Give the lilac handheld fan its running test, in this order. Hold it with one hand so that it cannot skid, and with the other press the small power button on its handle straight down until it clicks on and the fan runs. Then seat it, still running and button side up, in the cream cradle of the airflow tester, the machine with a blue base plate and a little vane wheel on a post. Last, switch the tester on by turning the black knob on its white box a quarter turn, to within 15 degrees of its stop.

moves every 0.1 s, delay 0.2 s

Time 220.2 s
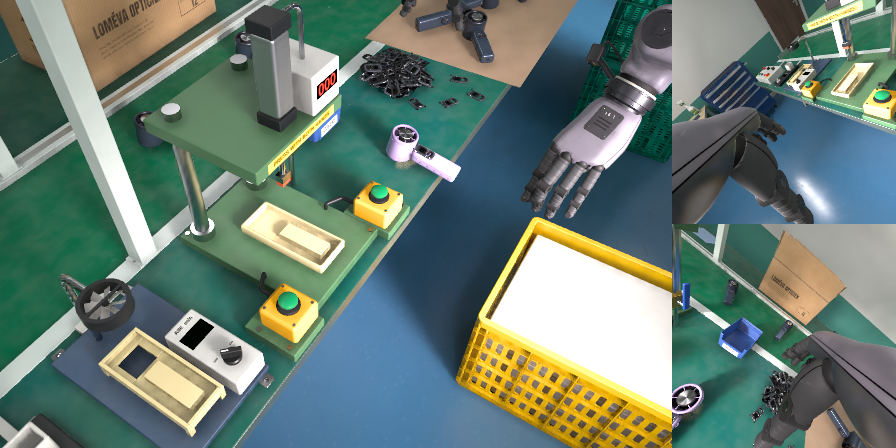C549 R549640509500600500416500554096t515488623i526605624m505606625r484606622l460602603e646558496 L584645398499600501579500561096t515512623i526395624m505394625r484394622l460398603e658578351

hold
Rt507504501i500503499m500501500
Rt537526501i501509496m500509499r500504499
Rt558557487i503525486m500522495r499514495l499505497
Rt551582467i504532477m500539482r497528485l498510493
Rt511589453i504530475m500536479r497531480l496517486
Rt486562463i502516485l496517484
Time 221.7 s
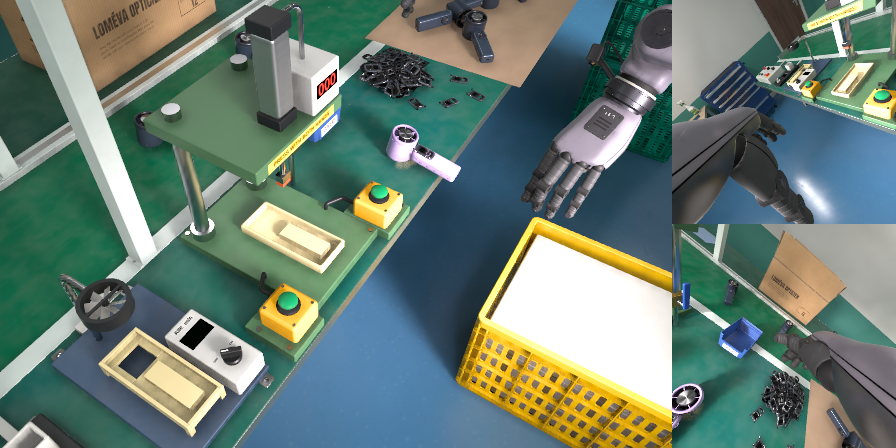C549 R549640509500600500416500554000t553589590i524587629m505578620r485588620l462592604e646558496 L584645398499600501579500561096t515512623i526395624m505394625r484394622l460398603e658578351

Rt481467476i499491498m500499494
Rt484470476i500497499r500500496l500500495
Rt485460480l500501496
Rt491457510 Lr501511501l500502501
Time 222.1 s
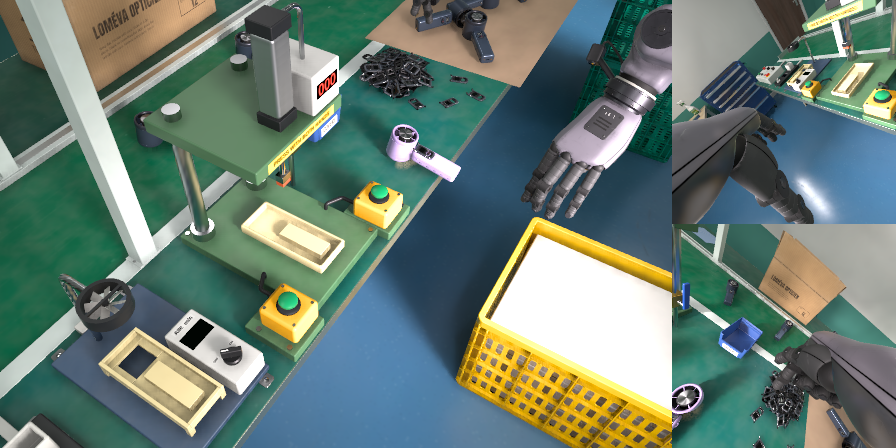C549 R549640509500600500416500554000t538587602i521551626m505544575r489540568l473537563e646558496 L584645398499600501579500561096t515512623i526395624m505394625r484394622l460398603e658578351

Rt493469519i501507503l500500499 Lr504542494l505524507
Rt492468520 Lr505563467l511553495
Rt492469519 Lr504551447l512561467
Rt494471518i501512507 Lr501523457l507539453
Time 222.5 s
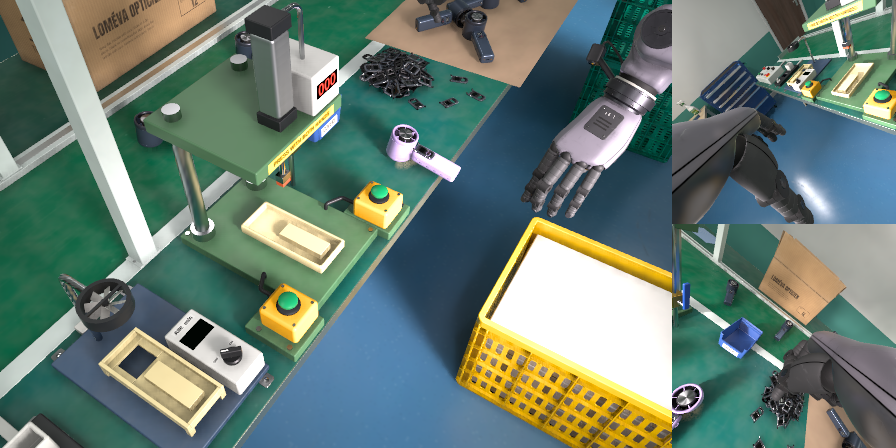C549 R549640509500600500416500554000t529576562i519532618m505544574r489540566l473538559e646558496 L584645398499600501579500561096t515512623i526395624m505394625r485409622l462404606e658578351

Rt494471519i501514507 Lr500504479l502511465
Rt493471518 Lr500501493l499498485
Ri501510505 Lr500500495l500499494
Rt494471518i501510505 B504502502
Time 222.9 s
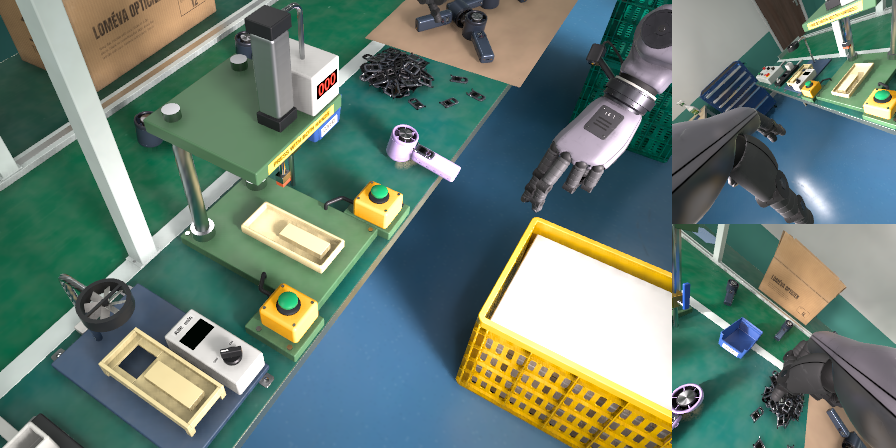C549 R549640509500600500416500554000t529576562i519534619m505544574r489540566l473538560e646558496 L584645398499600501579500561096t515512623i526395624m505394625r489460571l473463564e658578351

Rt492469518 B515509508
Rt493471517i501511505 Lr500500499 B529517516
Rt494472518 B541524523
Rt492469518 B547528526
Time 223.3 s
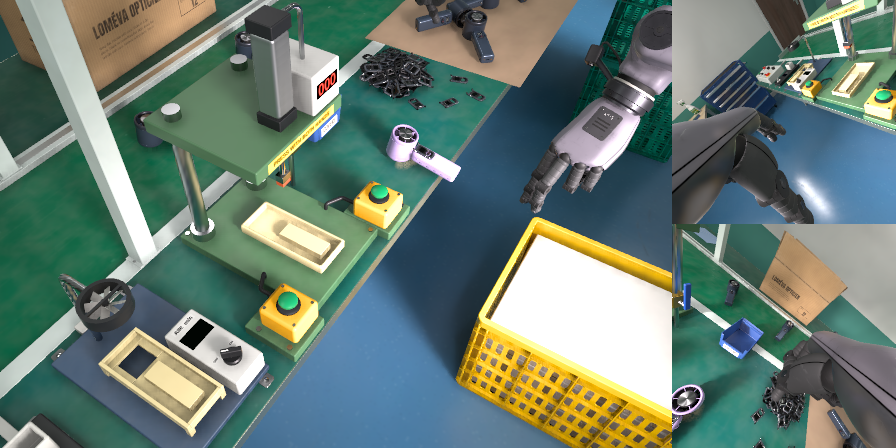C549 R545640507500600500415500553000t529576562i519533618m505544574r489540566l473538560e638558495 L581645397499600501578500562096t515512623i526395624m505394625r489460567l473463560e653578351

Rt493470518i501514508 B548529527
Rt493471517i501513507 B544527525
Rt494471518i501513507 B534520519
Rt492470518i501513507 B521512511
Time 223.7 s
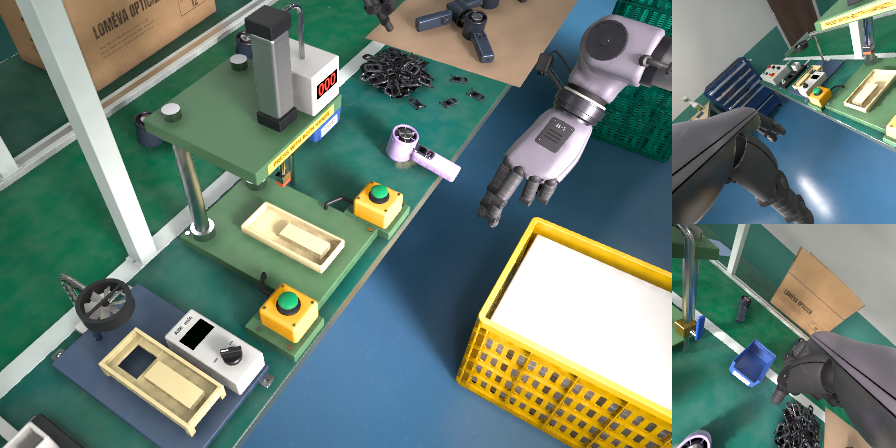C549 R516639496500600500412500547000t529576562i519530616m505544574r489540566l473538560e611558491 L561645389499600501574501568096t515512623i526395624m505394625r489460566l473463560e637578349

Rt493471517i501513507
Rt494472518i501512507
Rt492470518i501512506
Rt493470518i501513507
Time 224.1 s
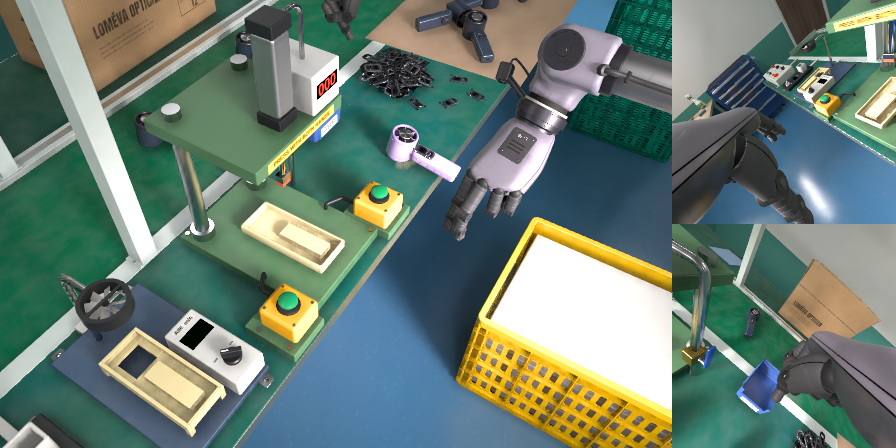C549 R506639492500600500410500544000t529576562i519529616m505544574r489540566l473538560e603558490 L553645386499600501572500570096t515512623i526395624m505394625r489460566l473463560e632578348

Rt493472517
Rt494471518i501513507
Rt492470518
Rt493472517
Rt494472517i501511505
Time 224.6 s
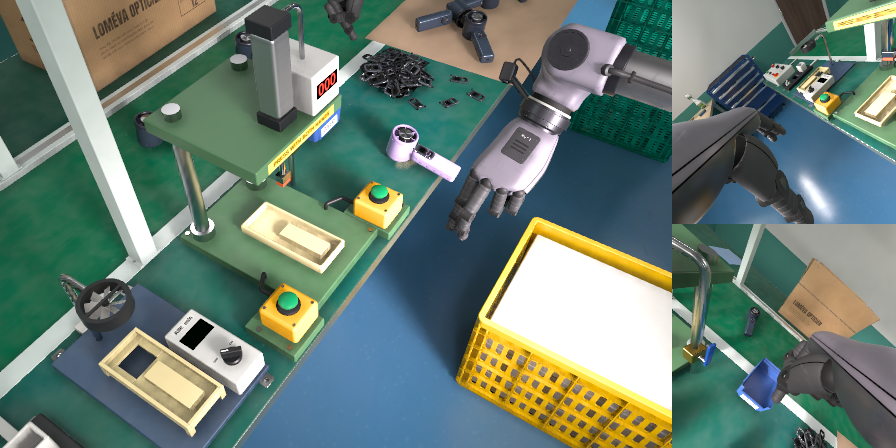C549 R506640492500600500410500544000t529576562i519532617m505544574r489540566l473538560e604558490 L554645386499600501572500570096t515512623i526395624m505394625r489460566l473463560e633578348

Rt492470518
Rt493470518 Lt500499500i500501500m500501500
R501502505501500501500t493472517i501510505 L501500503500496505500t500496501i500504501m500504500
R502505511502501502500t494471518 L502501508499490511500t500493501i499507501m500508500
R505510521504501503500t492470518 L504503516497482518500t500491501i499509501m500510500
R506513529505501504500t493472517i501511505 L503503521494476524500t500489500i499510500m500511500
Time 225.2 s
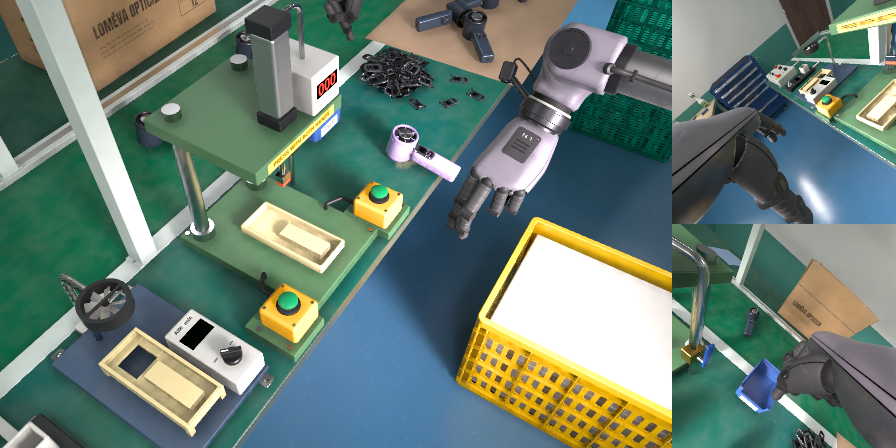C549 R506640494499600501410498545000t529576562i519533618m505544574r489540566l473538560e605559491 L554645387492600500567505574095t515508624i525399625m505398625r489460566l473463560e636580353

R508514535506502504500t494472517 L500504515487479527500t500489500i499510500m500510500
R508514536506502505500t492470518 L493505504478487526500t500493501i500502500m500503500l500500499
R508516529507500510500t493470518i501514508 L487505492471498523500t500498500i500499500m500501500l500500499
R509517520507497516500t493472517 L483503485467509519500t500499500i500502500m500502500l500499500
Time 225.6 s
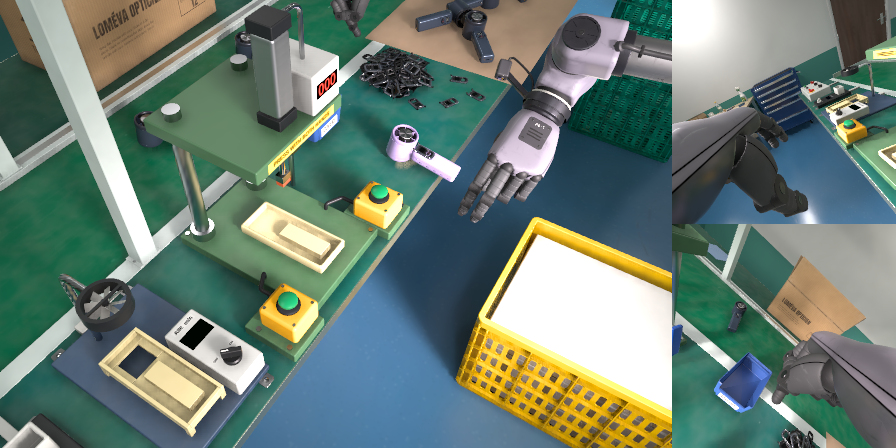C549 R509645506494599508412491546000t529576562i519528615m505544574r489540566l473538560e607561494 L553646392464592482540532586072t515497624i524410626m505409625r489460566l473463560e648584377

R512515509507494520500t494471518i501513507 L486502484466517516500t500491500i500504500m500505500r500500499
R515509504507493522500t492470518i501512506 L492501492468522513500t501479499i499510500m500510499r500500497l500500498
R519504500507491522500t493472517 L498501504471527511500t500501500i500500499m500501500r500500501l500501500
R522499494506489521500t494472517i501513507 L503500513474531509500t500506499i500500499m500499500r500500501
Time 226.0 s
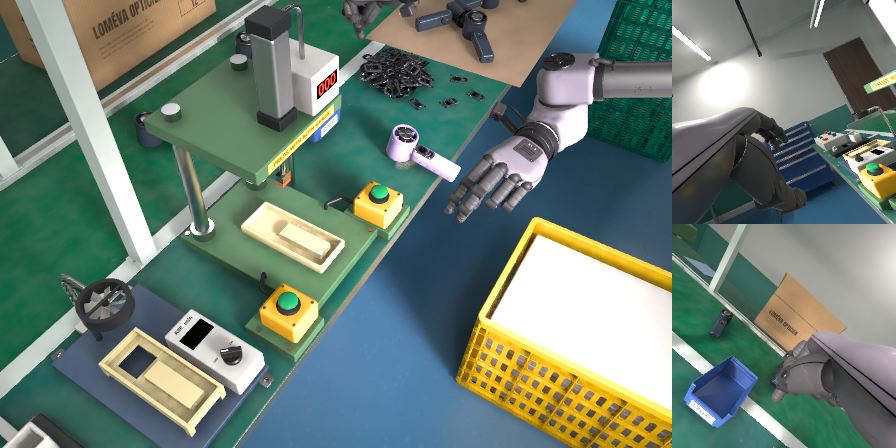C549 R512651514471594517414467539000t529576563i519530616m505544574r489540566l473538560e616570495 L546646385439565454536574556064t515491625i524412626m505412625r489460566l473462559e646586391

R520496491505489516500t492470518 L506500518481528506500t499512500i500496500m500496501
R515495490503490512500t493470518 L507500519487522504500m500498500
R511494491502491509500t493472517i501513507e519509491 L506499518491518502500
R511494492502491508500t494472518 L506499518492518502500
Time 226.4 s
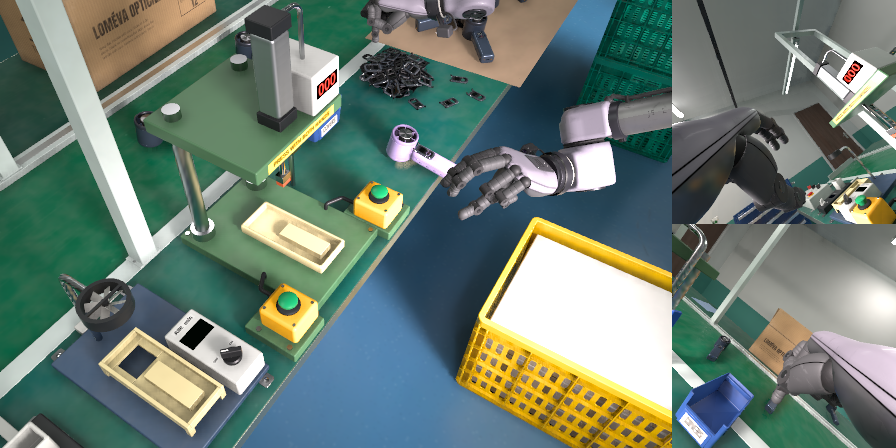C549 R519650511444581517422442522000t529576563i519530616m505544574r489540566l473538560e634581490 L547645392415542468541591510066t515494624i524412625m505413625r489460566l473463559e647586390

R514492486502488509500t492470518 L511498525491523502500
R517490479503484510500t493472517i501511506 L517497538489531502500
R519489474502480510500t494472517 L521496550489536501500
R518488471502478509500t492470518 L524495555489538501500
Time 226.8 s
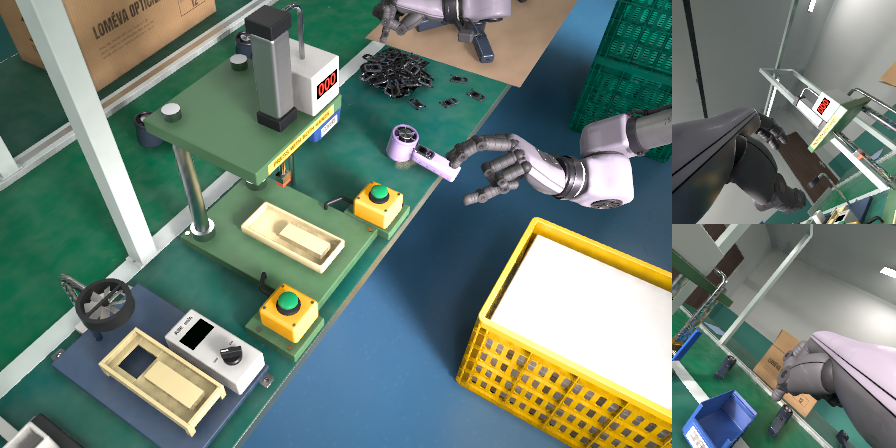C549 R523647506433574510427433509000t529576563i519532618m505544574r489540566l473538560e640584488 L550644402408537487539591489067t515494624i524412626m505412625r489460566l473463559e649585389

R517487471502477507500t493470518 L523494557488538501500
R516487471501476506500t493472517 L522495555487537501500
R517489476502476503500t494472518 L516496545485537502500
R517491485503476501500t492470518 L509498533482535503500
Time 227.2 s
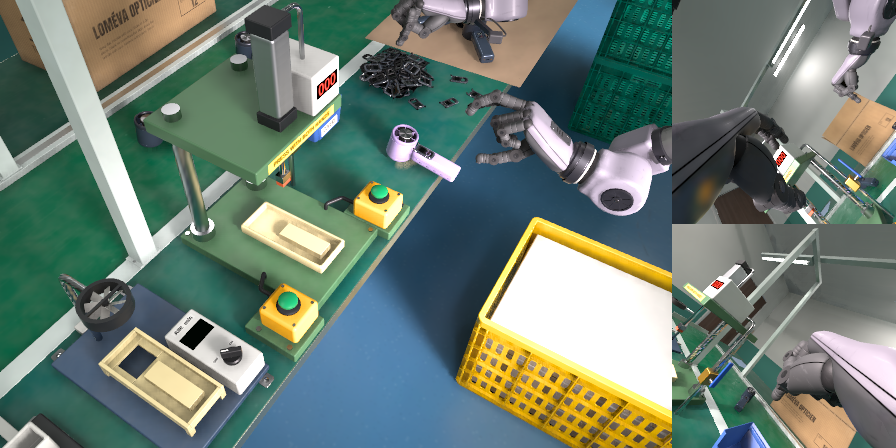C549 R532641491425565487437424482000t529576563i519533618m505544574r489540566l473538560e649587485 L561642430414539533520585452067t515494624i524412626m505412625r489460566l473463559e654583386

R518492491504476499500t493472517 L504500525478534505500
R519493496506476497500t494472517 L502501525476533507500
R520493499507477495500t492470517 L501502528474531508500
R520493499506477494500t493470518 L501503531472528509500
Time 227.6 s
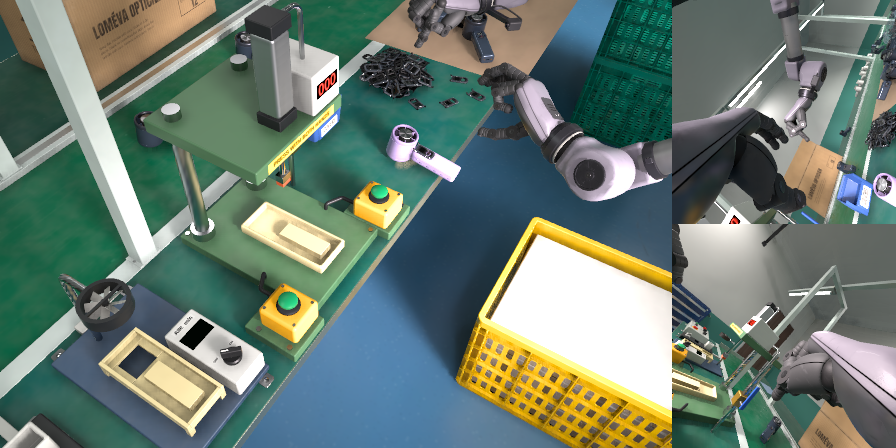C549 R540638486434568467447427457000t529575563i519533618m505544574r489540566l473538560e650587488 L565643443433549557486567427067t515494624i524412626m505412625r489460566l473463559e649584378

R519493499506478492500t493472517 L501504534470523510500
R520492499506479490500t494472518 L502505538467518511500
R517492499505482490500t492470517 L501505536470511511500
R514494499504486491500t493472517 L501505530476505509500
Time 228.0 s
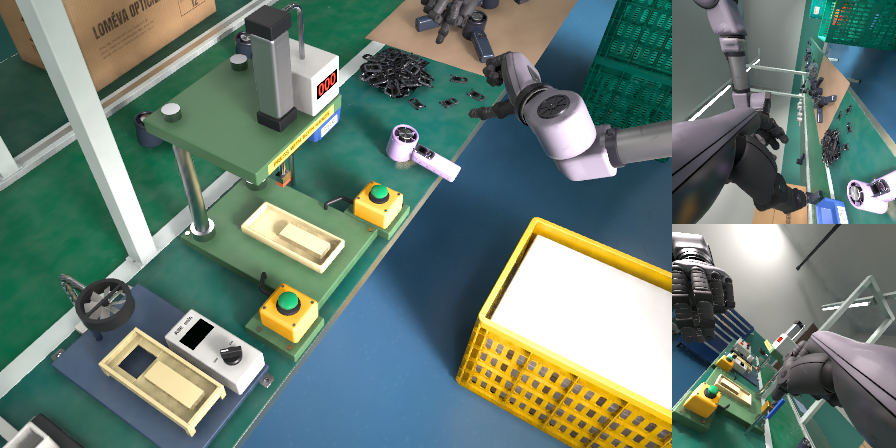C549 R550636485454577456456437436000t529575563i519533618m505544574r489540566l473538560e648586491 L567645457444565551453526416067t515494624i524412626m505412625r489460566l473463559e642586379

R509496499503491494500t494472517 L500503521484501506500
Rt492470517 L499500509493500503500
R500499499500499499500t493470518
Rt493472517
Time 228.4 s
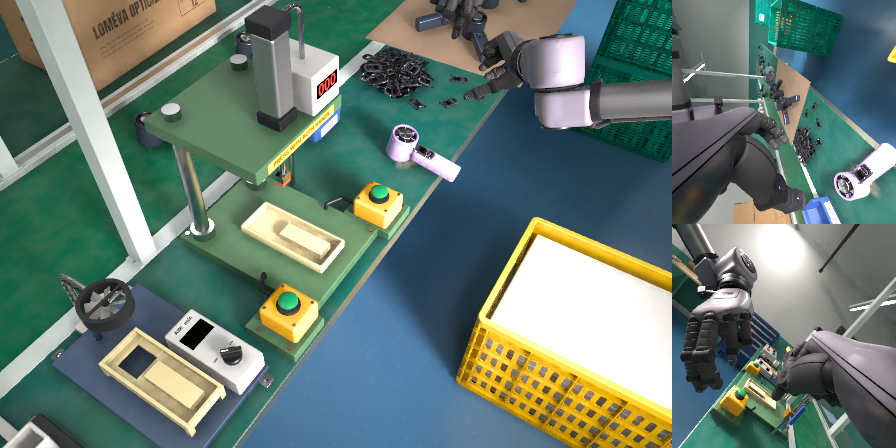C549 R555634484467583455460444427000t530575563i519533618m505544574r489540566l473538560e646586491 L567647466439570537449501414067t515494624i524412626m505412625r489460566l473463559e643587386

Rt494472518
Rt492470517
Rt493472517 L500501500
R500503500t494472517e500504500 L500504500e500504500
R500509500t492470517e500510500 L500509500e500510500
